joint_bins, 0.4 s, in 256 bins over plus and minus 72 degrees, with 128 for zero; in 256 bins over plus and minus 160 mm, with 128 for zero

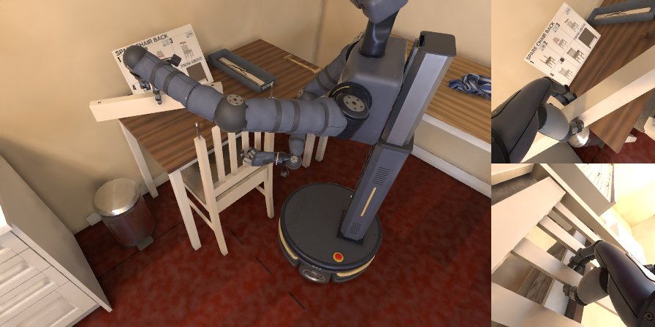R joints 37 2 -115 74 -56 -88 28, 454 60 668, 91 -41 4, 41 91 1, 24, tips 14 27 124, 23 66 125, 6 67 125, -10 43 56, -22 42 51. L joints 107 39 -95 51 122 -75 -43, 678 282 1051, 0 0 -100, -58 81 0, 24, tips 15 -27 124, 24 -66 125, 6 -66 125, -10 -43 56, -22 -42 51. Torso joints 605. Base. Camera 52 943 1641, 28 -61 -74, -92 -40 -2

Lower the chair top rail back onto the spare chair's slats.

131 131 132 141 133 127 120 84 127 110 133 129 139 130 128 139 131 128 128 128 128 128 128 128 128 128 128 128 128 128 24 128 128 128 128 128 128 128 128 128 128 128 128 128 128 128 128 128 128 128
